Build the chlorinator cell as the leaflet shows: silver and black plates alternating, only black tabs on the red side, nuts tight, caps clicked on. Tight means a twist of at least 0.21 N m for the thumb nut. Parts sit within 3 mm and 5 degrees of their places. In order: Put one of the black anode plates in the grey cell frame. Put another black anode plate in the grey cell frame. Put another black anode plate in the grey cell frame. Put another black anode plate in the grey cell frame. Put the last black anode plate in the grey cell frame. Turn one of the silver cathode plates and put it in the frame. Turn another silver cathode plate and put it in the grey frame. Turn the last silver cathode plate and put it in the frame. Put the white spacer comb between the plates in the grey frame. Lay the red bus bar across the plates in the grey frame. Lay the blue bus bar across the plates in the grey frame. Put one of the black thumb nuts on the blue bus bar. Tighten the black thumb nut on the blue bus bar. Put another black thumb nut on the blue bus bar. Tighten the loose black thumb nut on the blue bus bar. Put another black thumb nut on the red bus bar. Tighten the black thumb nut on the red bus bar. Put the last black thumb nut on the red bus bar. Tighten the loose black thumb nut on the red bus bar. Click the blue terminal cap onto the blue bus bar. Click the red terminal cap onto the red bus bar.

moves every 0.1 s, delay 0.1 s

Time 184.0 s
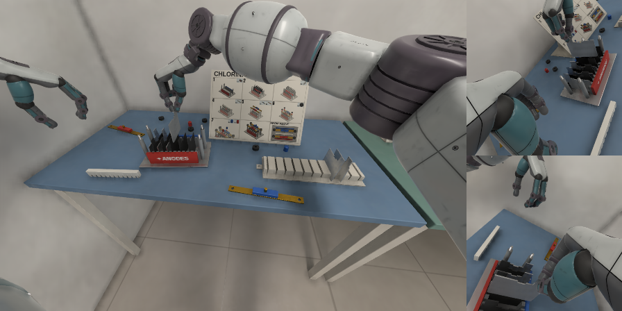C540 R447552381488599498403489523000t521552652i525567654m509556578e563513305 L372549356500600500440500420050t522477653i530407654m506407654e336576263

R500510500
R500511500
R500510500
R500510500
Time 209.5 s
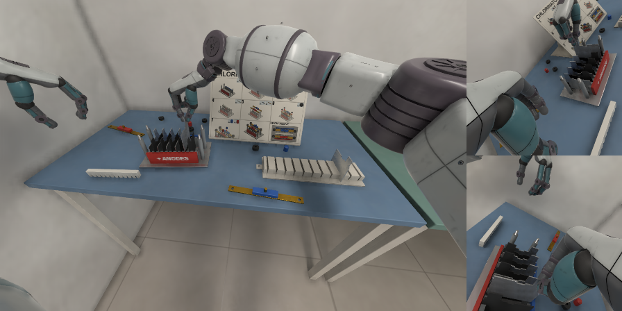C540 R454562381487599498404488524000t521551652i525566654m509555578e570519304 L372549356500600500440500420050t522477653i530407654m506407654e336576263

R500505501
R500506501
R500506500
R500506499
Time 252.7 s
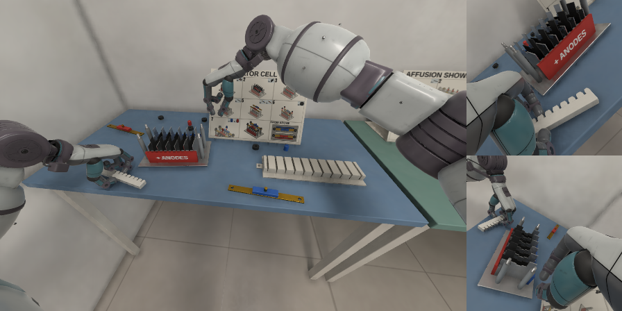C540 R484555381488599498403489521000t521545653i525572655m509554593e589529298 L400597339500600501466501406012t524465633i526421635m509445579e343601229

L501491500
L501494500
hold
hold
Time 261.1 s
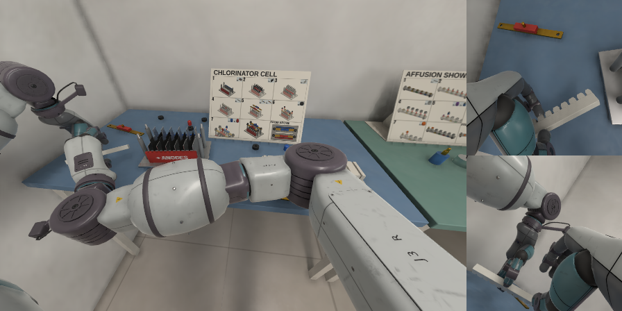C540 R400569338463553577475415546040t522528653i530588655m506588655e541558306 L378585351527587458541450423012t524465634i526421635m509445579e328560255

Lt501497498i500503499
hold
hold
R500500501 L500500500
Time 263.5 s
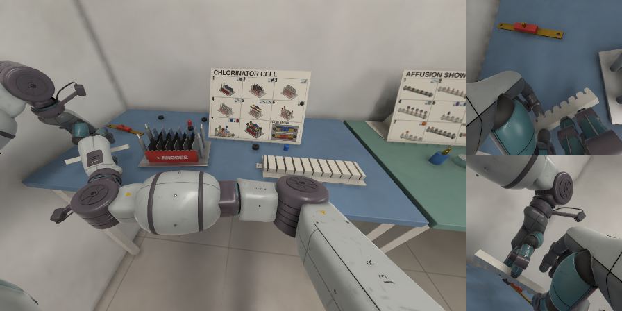C540 R395576349464553577475415547040t522528653i530588655m506588655e538578300 L378584351527587458541450423012t525465633i526421635m509445579e329561255

L502497496
L502497496501501500500
L503496495501501499500
L503496495
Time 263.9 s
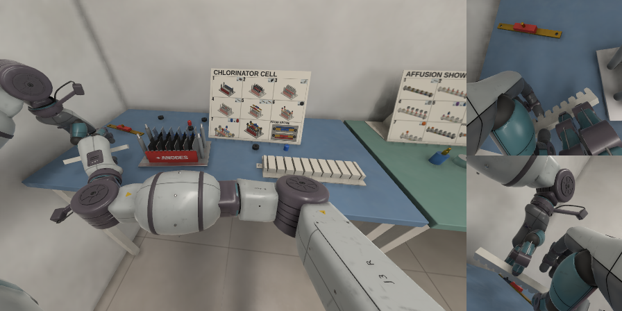C540 R395576349464553577475415547040t522528653i530588655m506588655e537578300 L379583350527587458540451423012t525465633i526421635m509445579e329561254

L503496495500501500500
L503497495500501500500
L502497495500501500500e499499496
L502497495500501500500
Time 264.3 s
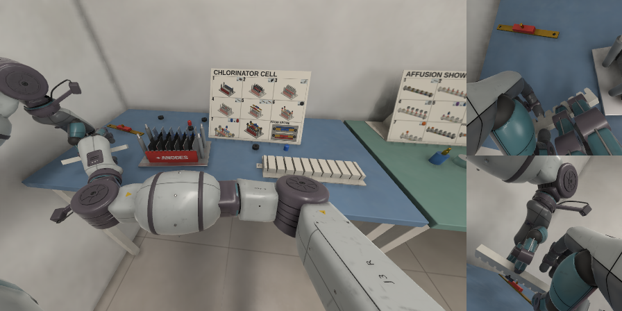C540 R395576349464553577475415547040t522528653i530588655m506588655e537578300 L380582348526587459539451422012t525465633i526421635m509445579e329562253

L502496495500501500500e498496495
L502497496501501499500e497495495
L501497497
L501499498500501500500
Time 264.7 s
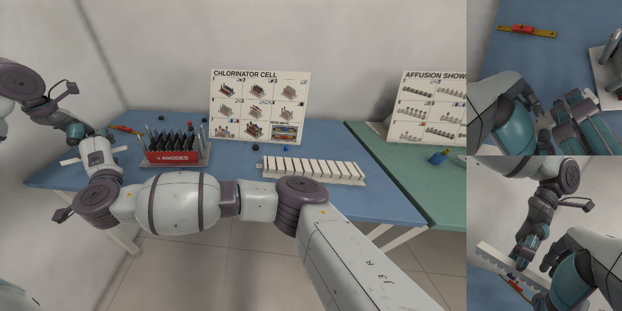C540 R395576349464553577475415547040t522528653i530588655m506588655e538578300 L381581346526587459537452421012t525465633i526421635m509445579e328561251

hold
hold
hold
hold
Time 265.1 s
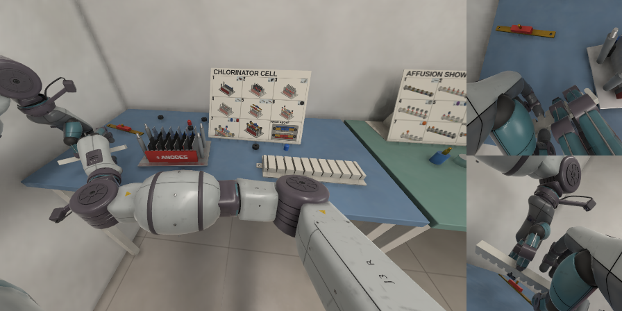C540 R395575349464553577475415547040t522528653i530588655m506588655e537577300 L381580345526587459537452421012t525465633i526421635m509445579e328560251

Rt500502500i500498500m500497500
Rt500505500i500495500m500495500 Lt500498499i501505498m500499500
Rm500495500
Rt499505500i500495500m500495500
Rt499504500i500495500m500495500
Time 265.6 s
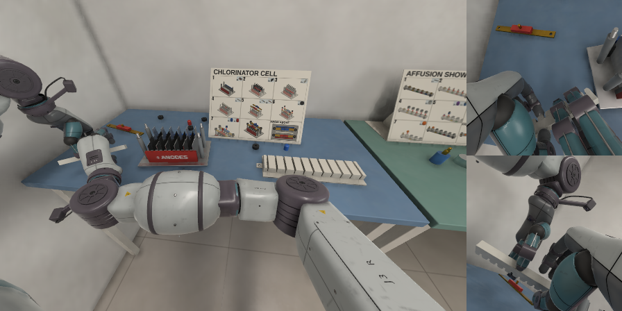C540 R395575349464553577475415547032t522532653i530584655m506584655e537577300 L381580345526587459537452421012t525465633i526421635m509444579e328560251

Rt500504500i500495500m500495500
Rt500504500i500495500m500495500
Rt500504500i500495500m500495500
Rt500504500i500495500m500495500
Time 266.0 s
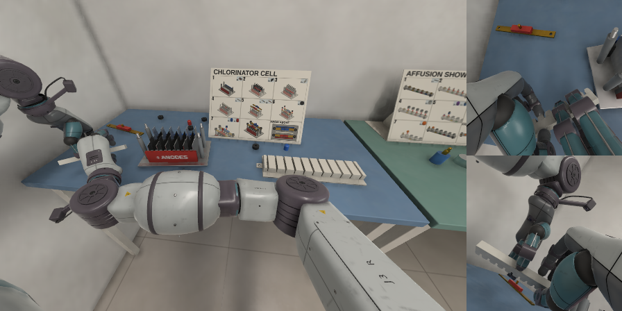C540 R395575349464553577475415547021t521536653i530578655m506578655e537577300 L381580345526587459537452421012t525465633i526421635m509444579e328560251

Rt500505500i500495500m500495500
Rt500505500i500495500m500495500
Rt499500500i500495500m500498500
Rt500503499i500498499m500499499
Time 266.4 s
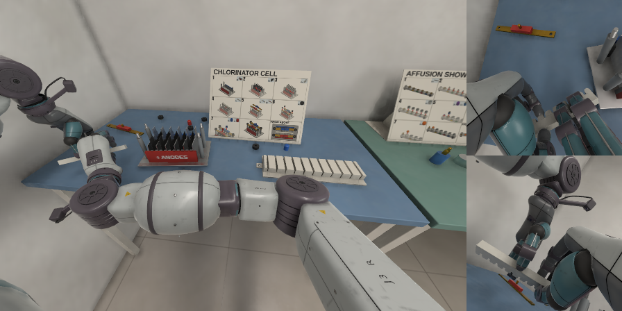C540 R395575349464553577475415547012t522540654i530573655m506572655e537577300 L381580345526587459537452421012t525465633i526421635m509444579e328560251

Rt501510497i500495498m500497498
Rt501517495i500492497m500496498
Rt502518494i500490496m500495497
Rm500494498
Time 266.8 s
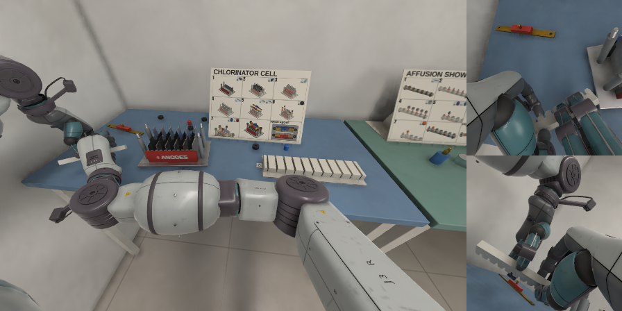C540 R395575349464553577475415547010t522541653i530572655m506572654e537577300 L381580345526587459537452421012t525465633i526421635m509444579e328560251

Ri499489496
Rt501516495
hold
hold
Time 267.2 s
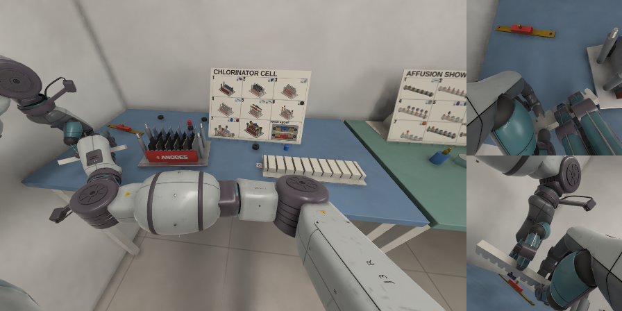C540 R395576349464553577475415547009t521542653i530572654m505572655e537577300 L381580345526587459537451421012t525465633i526421635m509444579e328560251

Lt499499500i500503499
Lt500499500i500501500
Lt500501500i500499500
hold
Lt500501500
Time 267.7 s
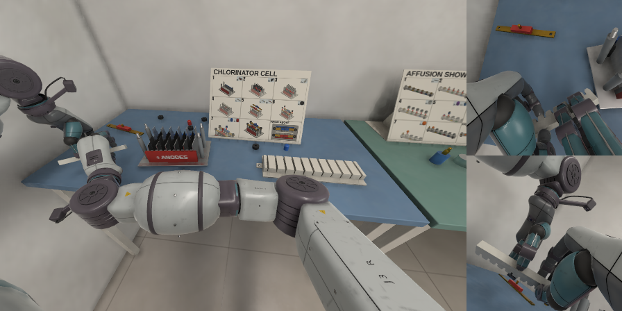C540 R395576349464553577475415547009t521542653i530571654m505572655e537577300 L381580345526587459537451421014t524466633i526420636m509444579e328560251

Lt500502500i500499500
Lt500505501i499496500
Lt500509500i499490499m500501505
Lt500507500i499492499m500502509
Lt500502500m500502509
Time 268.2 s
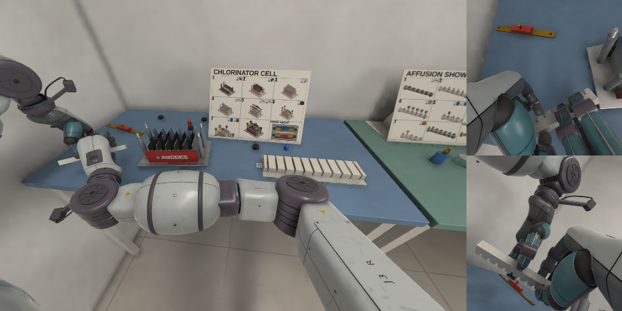C540 R395576349464553577475415547009t521542653i530571654m505572655e537577300 L381580345526587459537452421021t524471634i525415635m509444580e328560251

Lm500501508
Lt500499500i500500501m500500505
Lm500499504
hold
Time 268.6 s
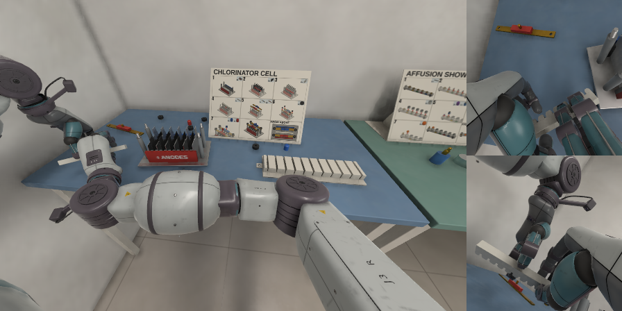C540 R395576349464553577475415547009t521542653i530571654m505572655e537577300 L381580345526587459537452421025t524473634i525410635m509446591e328560251

hold
L498495502
L497488505
L495481508
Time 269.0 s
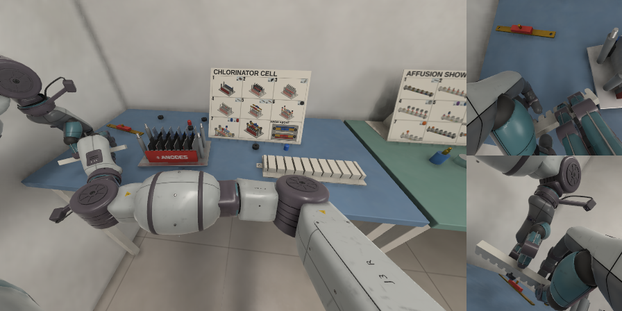C540 R395576349464553577475415547009t521542653i530571654m505572655e537577300 L381579345526587459537452421025t524473633i525410635m509445593e328560251

L493477510
L492477513502504501500
L494478515503509502500
L495483515505514503500
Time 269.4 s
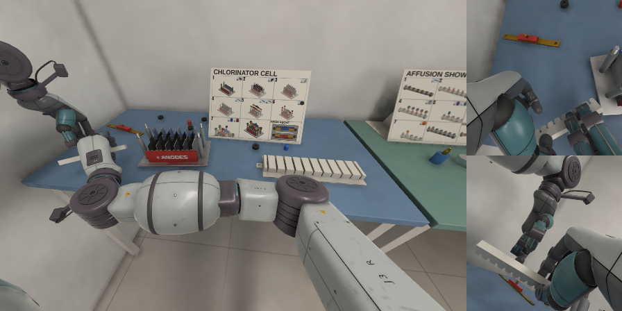C540 R395576349464553577475415547009t521542653i530571654m505572655e537577300 L378571349525588459535452419025t524473633i525410635m509445593e328556256

Rm501493497 L496487514506516503500e500490506
L496492512507517503500
L497494510507517502500
L498495510507517501500
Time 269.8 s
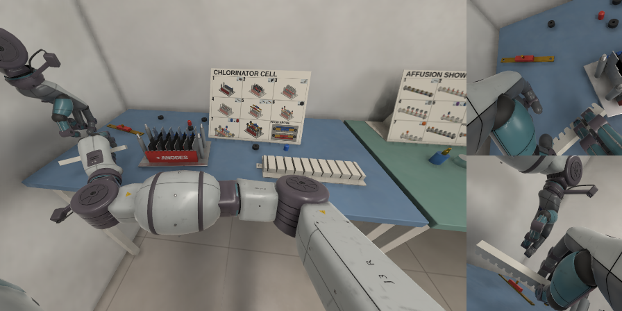C540 R395576349464553577475415547009t521542653i530571654m506572655e537578300 L376565356513592462518460410025t524473633i525410635m509445593e328553259

L498495510507517501500
L498495510507517501500
L498495509507517500500
L498495509507517500500
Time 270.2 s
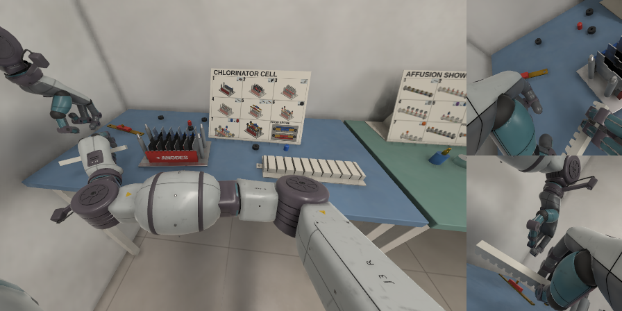C540 R395576349464553577475415547009t521542653i530571654m506572655e537578300 L375564360502595469496469405025t524473633i525410635m509445593e328553259

L497496509508517499500
L497496508507517499500
L496496508507517498500
L496495508507517498500
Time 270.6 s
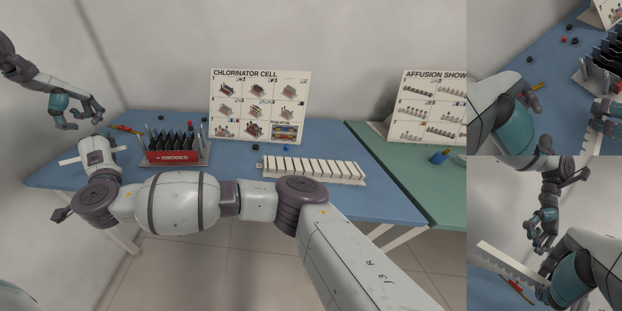C540 R395576349464553577475415547009t521542653i530571654m506572655e538578300 L373562364496598479472479406025t524473633i525410635m509445593e328555259

L496496509507517498500
L497496509507517497500e500500499
L496496509506517496500
L495496509506517496500
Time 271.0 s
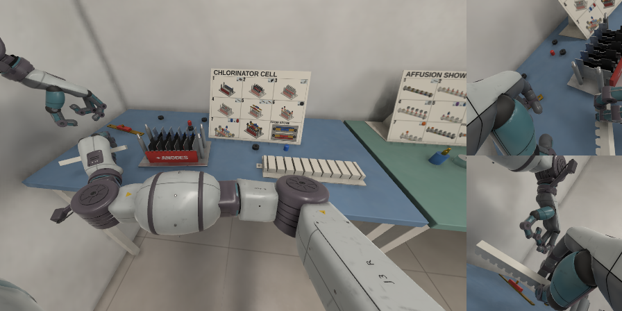C540 R395576349464553577475415547009t521542653i530571654m506572655e538578300 L372560368495599490449489415025t524473633i525410635m509445593e329556259

L496496509506516496500
L497496508505513497500
L498497505503510498500
L499498502502506499500
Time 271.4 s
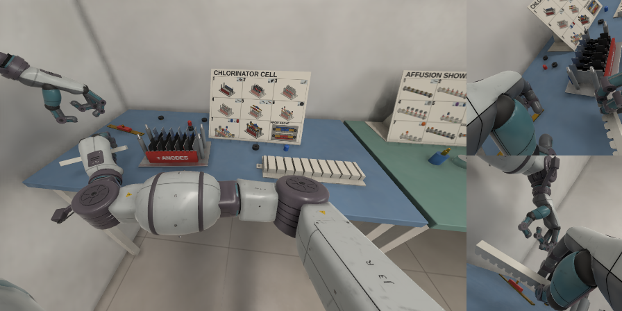C540 R395577349464553577475415547009t521542653i530571654m506572655e538578300 L371559372499600499431499428025t524473633i525410635m509445593e329556260

L500499500501502499500
hold
hold
R501497500498501499500e499506498
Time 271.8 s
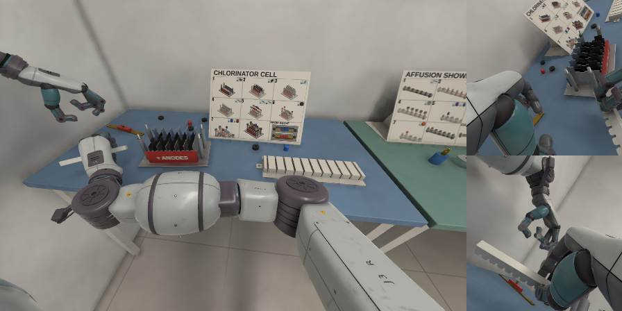C540 R395576349464553577475415547009t521542653i530571654m506572655e538578300 L370558373501600501427501431025t524473633i525410635m509445593e329556261

R502494500495501498500e498508497
R503491499492502497500
R505488498491502496500
R505486498490502496500
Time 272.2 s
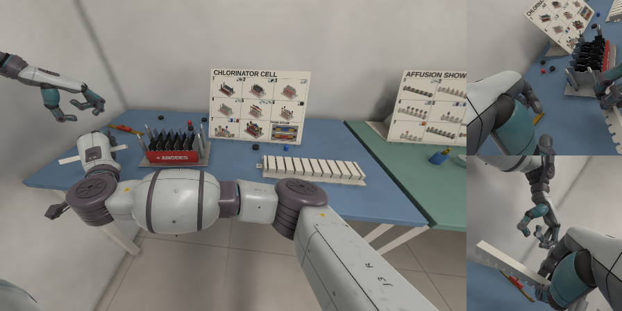C540 R396575349467559574473419552009t521542653i530571654m506572655e537579299 L370558373501600500427501431025t524473633i525410635m509445593e329556261

R504486499489502496500
R503486499489503496500e492484506
R503486498489503495500e493473509
R504486498489503495500e496463512
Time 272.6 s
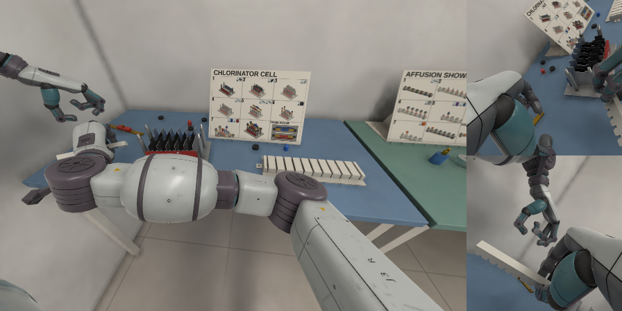C540 R398570348473571565471430565009t521542653i530571654m506572655e535574301 L370558373501600500427501431025t524473633i525410635m509445593e329556261

R504485499489502496500e498458512 L500500500
R505486500489502496500e499458511
R506486500489503496500e499458509
R508488501489503496500e501459507
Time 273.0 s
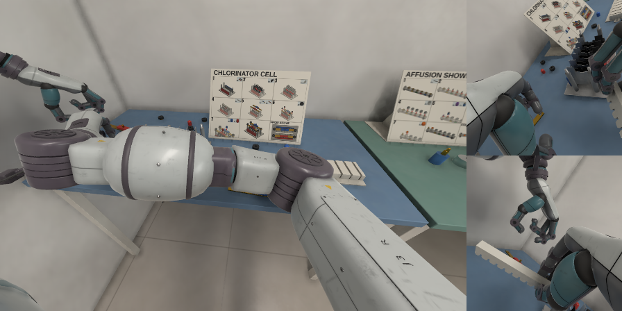C540 R400565347479581554469442575009t521542653i530571654m506571655e534558305 L370558373501600500427501431025t524473633i525410635m509445593e329556261

R510488502489504497500e503460506
R514489504489504497500e506461505
R516491505490504497500e507463503
R518492507490505497500e509464502
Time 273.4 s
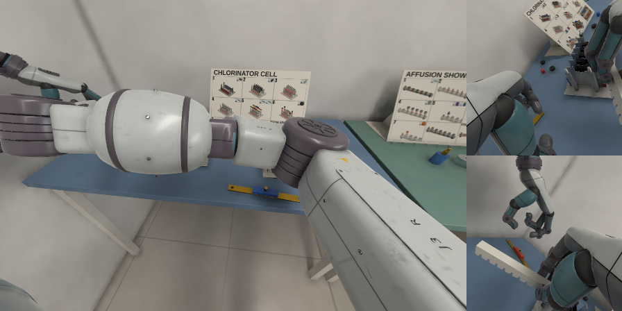C540 R404560347486590542471456585009t521542653i530571654m506571655e535542308 L370558373501600500427501431025t524473633i525410635m509445593e329556261

R519494507491505497500e510465501
R520495508491505497500e512466500
R521493508492505498500e512466498
R520493507491505498500e512467497
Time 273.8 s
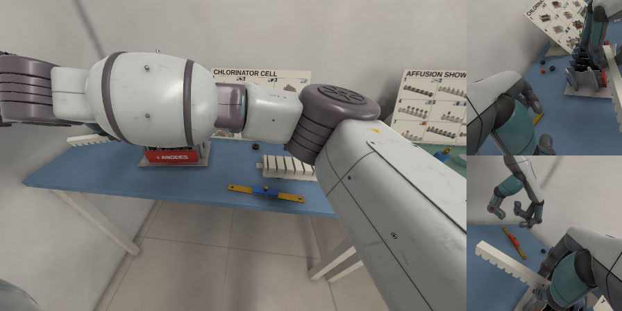C540 R412558350492595531475468592009t521542653i530571654m506571655e539527308 L370557373501600501427501431025t524473633i525410635m509445593e329556261

R520493507491505498500e511467497
R520495507491505498500t503516496e511469496 Le500500501
R520495508492505498500e510470495
R520493508493504499500e510468494
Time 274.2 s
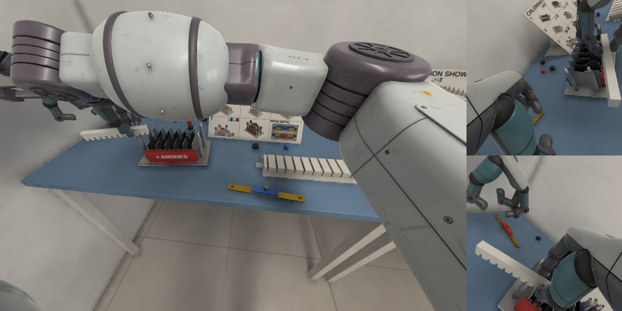C540 R421556352496598519481480596009t521542653i530571654m506571655e544514307 L370557372501600500428501431025t524473633i525410635m509445593e329556261

R521498508493504499500e511474494 Le500501501
R519497510494504499500e510481495
R518500512494504499500e509486496
R517498513496503500500e509481494
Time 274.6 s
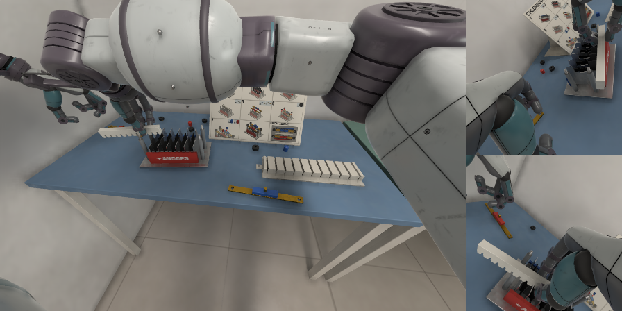C540 R429556356499599510487490599009t522542653i530572654m506571655e548505305 L370559373500600500427500431025t524473633i525410635m509445593e329556261

R517499512498502500500 Le499497501
R519502512498502499500
R518498514498502500500 L500498501
R518501513498503500500e512500499
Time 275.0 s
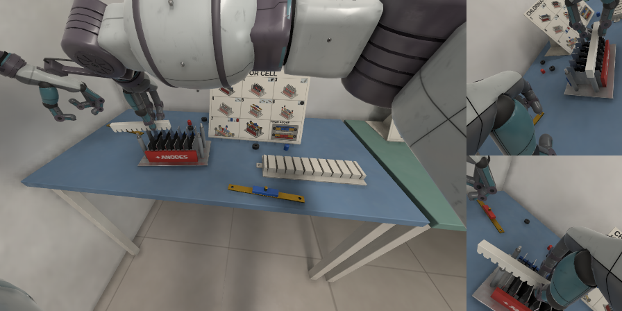C540 R436554360500600506491494599009t522542653i530572654m506571655e552499303 L370557373501600501427501431025t524473633i525410635m509445593e329555261

R518501512498502500500t501516495 Le501499501
R519499513499502500500
R519502513498503500500
R518501514
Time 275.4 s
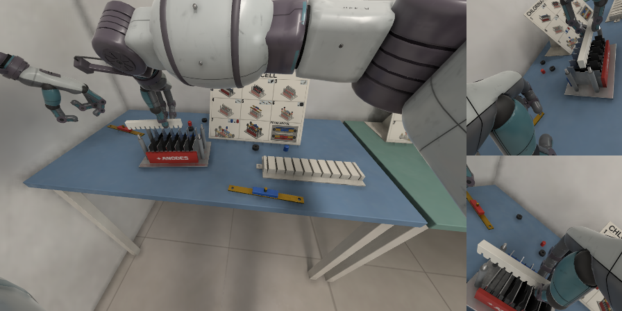C540 R444556366500600503494497600009t522542653i530572654m506571655e557501303 L370559373501600500427501431025t524473633i525410635m509445593e329556261

R517503513498502500500
R515508512499502500500e507503500
R511513509499502500500 Le500499501
R506518505e504516503
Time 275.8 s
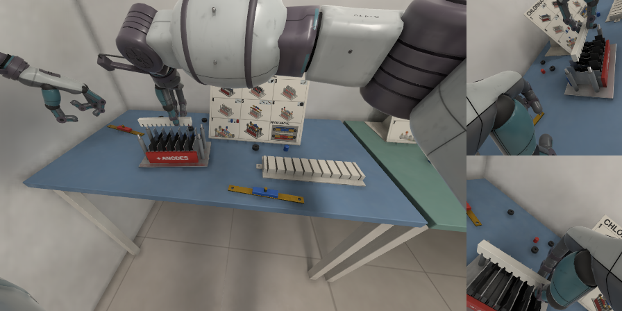C540 R451558371500600500497500600009t522542653i530572654m506571655e561504303 L370559373501600500427501431025t524473633i525410635m509445593e329556261

R503521501
R500516501
R500512500
R500506499
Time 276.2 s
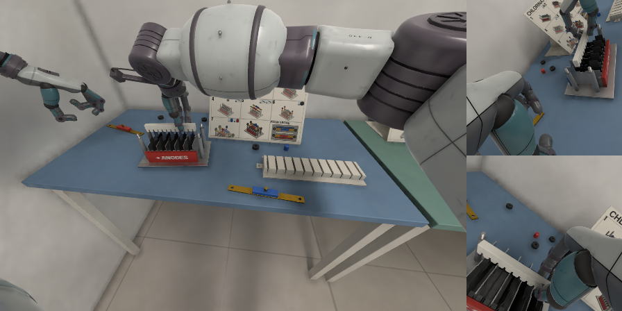C540 R453564372500600500498500600009t522542653i530572654m506571655e562508304 L370558373501600500427501431025t524473633i525410635m509445593e329556260

hold
hold
hold
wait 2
R500500500
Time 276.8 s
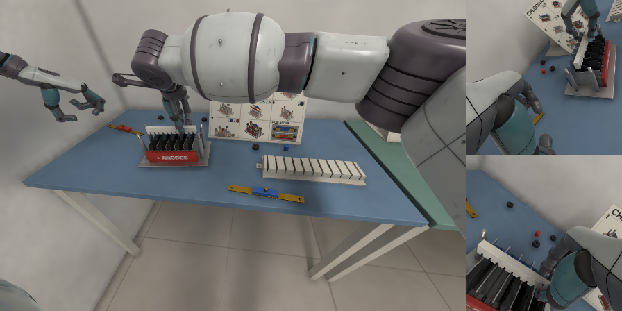C540 R453566372500600500498500600009t522542653i530572654m506571655e562509304 L370558373501600500427501431025t524473633i525410635m509445593e329556261

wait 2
R500501501498499500500
R500501501497499501500
R500502502497498502500
R500502501497498502500
R500502501496498502500
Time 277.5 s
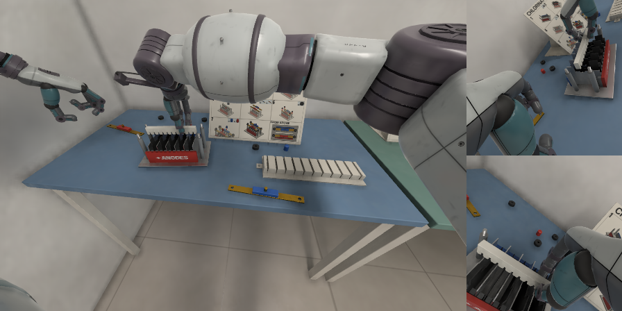C540 R453566372499600497496503600009t522542653i530572654m506571655e563511304 L370558373501600500427501431025t524473633i525410635m509445593e329556261

R499502501497498502500
R499501500498499501500
Rt500516495
R500500500
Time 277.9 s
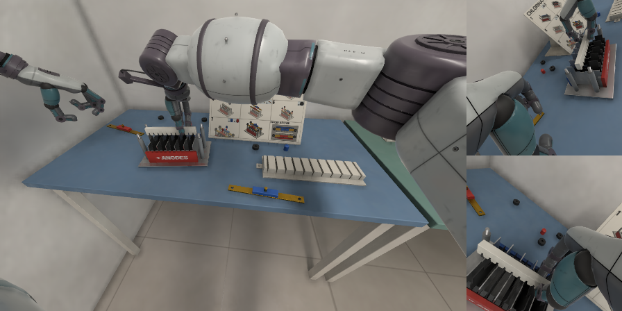C540 R452567372497600493494507600009t522542653i530572654m506571655e563513305 L370558373501600500427501431025t524473633i525410635m509445593e329556261

hold
hold
hold
hold
R500502499
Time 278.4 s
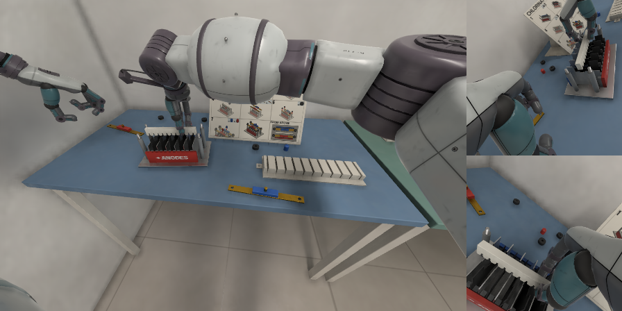C540 R452567372497600492494507600009t522542653i530572654m506571655e563513305 L370558373501600500427501431025t524473633i525410635m509445593e329556261

R500503499
R500504500
R500504500
R499504500
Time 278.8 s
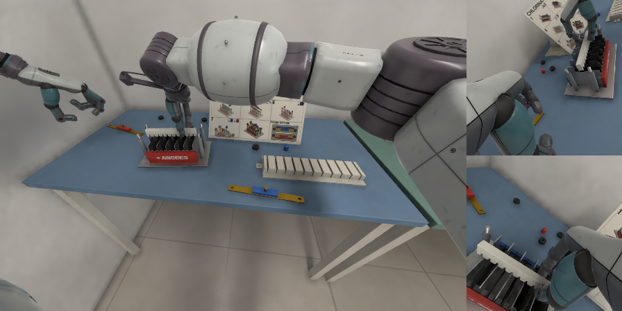C540 R452569372497600493494507600009t522542653i530572654m506571655e563513305 L370558373501600500427501431025t524473633i525410635m509445593e329556261

R499504500
R500503500
R501503500
hold
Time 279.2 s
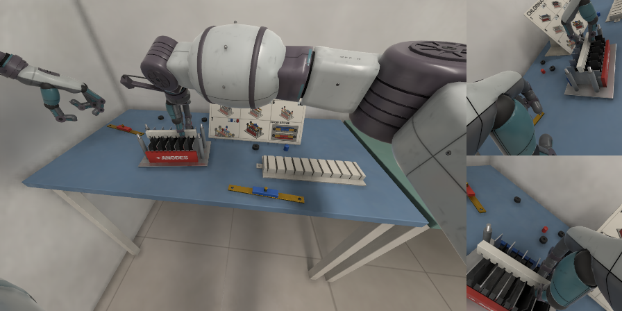C540 R452570372497600492494507600009t522542653i530572654m506571655e563515305 L370558373501600500427501431025t524473633i525410635m509445593e329556261

hold
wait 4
R499501500500501500500
hold
R499502500
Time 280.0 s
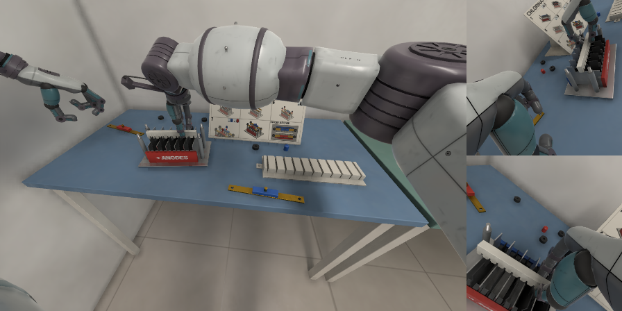C540 R452571372497600493495507600009t522542653i530572654m506571655e563515305 L370558373501600500427501431025t524473633i525410635m509445593e329556261

R500502500
R500503500
R500503500
hold
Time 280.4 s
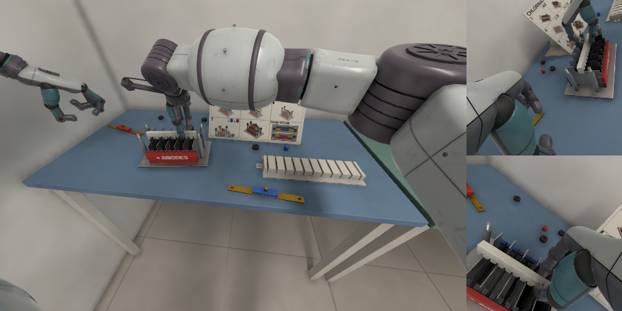C540 R452572372497600493495507600009t522542653i530572654m506571655e563515305 L370558373501600500427501431025t524473633i525410635m509445593e329556261

R500502500
R500502500
R500503500
R500503500
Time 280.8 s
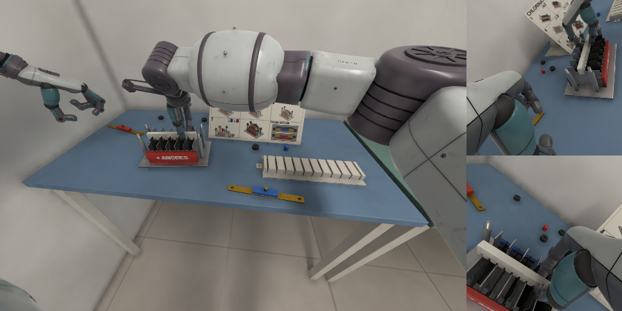C540 R452572372497600493495507600009t522542653i530572654m506571655e563516305 L370558373501600500427501431025t524473633i525410635m509445593e329556261

hold
R500502500
R500502500
R500503500
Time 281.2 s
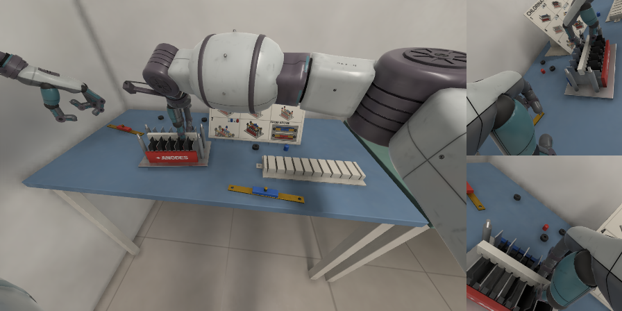C540 R452573372497600493495507600009t522542653i530572654m506571655e563516305 L370558373501600500427501431025t524473633i525410635m509445593e329556261

R500503500
R500503500
R500500500
hold
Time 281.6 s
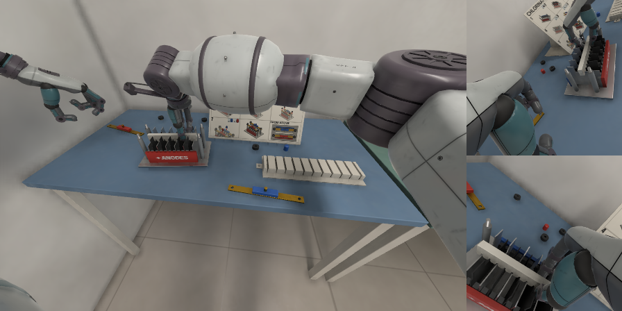C540 R452574373497600493495507600009t522542653i530571654m506571655e563517305 L370558373501600501427501431025t524473633i525410635m509445593e329556261

hold
hold
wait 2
R499500500t500508498i500495499m500497499
Rt500501500i500500501m500499500
